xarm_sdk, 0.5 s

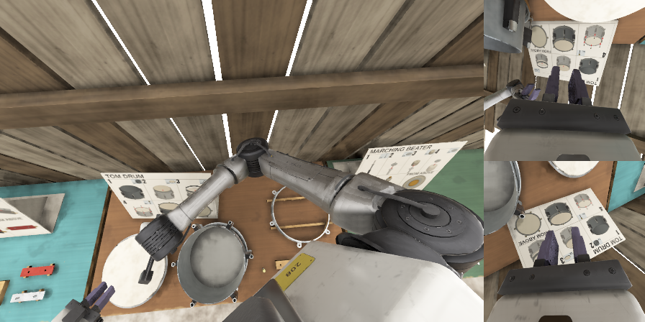R 353 174 305, 31 30 -90, 52 74 42, 26. L 317 415 236, 41 -66 -63, 85 52 0, 19. Base. Head -37 68. Camera 205 -34 864, 30 -23 -93, -61 -79 0
right.set_servo_cartesian([352.8, 173.9, 304.9, 154.8, 3.9, 142.9])
right.set_gripper_position(231)
left.set_servo_cartesian([316.9, 415.1, 235.6, -179.9, 50.7, 121.7])
left.set_gripper_position(171)
base.move(0.0, 0.0, 0.0)
head.move(-37.4, 68.1)

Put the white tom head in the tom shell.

right.set_servo_cartesian([352.8, 173.9, 304.8, 154.8, 3.9, 142.9])
left.set_servo_cartesian([266.7, 481.1, 176.2, -130.7, 37.2, 193.6])
